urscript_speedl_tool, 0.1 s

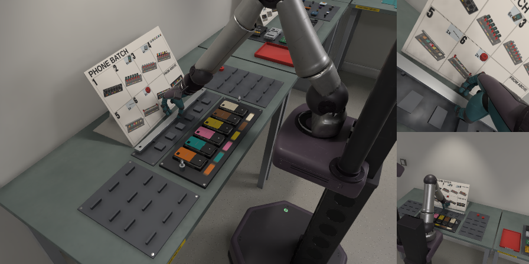R -91 720 913, 0 100 0, -85 0 52, 32, tips 16 25 124, 23 72 125, 6 72 125, -10 40 65, -22 39 59. Camera 737, 0 67 75, 100 0 0

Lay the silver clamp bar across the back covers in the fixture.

speedl(in_tool([0.000, 0.000, 0.000, 0.00, 0.00, 0.00]), a=5)
rq_move(153)
set_thumb([0.000, 0.000, 0.000])
set_index([0.000, 0.000, 0.000])
set_middle([0.000, 0.000, 0.000])
set_ring([0.000, 0.000, 0.000])
set_little([0.000, 0.000, 0.000])
